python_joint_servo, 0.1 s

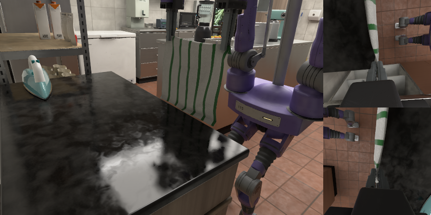R joints 3 0 73 1 80 -93, 407 -195 1060, 1 0 -100, 100 0 1, 6. L joints -16 3 73 -3 80 -74, 405 61 1063, 0 0 -100, -100 0 0, 3. Torso joints 230. Camera 918 451 1140, -55 -73 -42, -81 58 4
right.servo_j([0.048, 0.008, 1.282, 0.014, 1.393, -1.618])
right.gripper.move(0.006)
left.servo_j([-0.280, 0.053, 1.272, -0.053, 1.405, -1.287])
left.gripper.move(0.003)
torso.move(0.230)

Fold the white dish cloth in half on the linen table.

right.servo_j([0.050, -0.021, 1.319, 0.014, 1.395, -1.620])
right.gripper.move(0.005)
left.servo_j([-0.287, 0.026, 1.309, -0.053, 1.407, -1.280])
left.gripper.move(0.004)
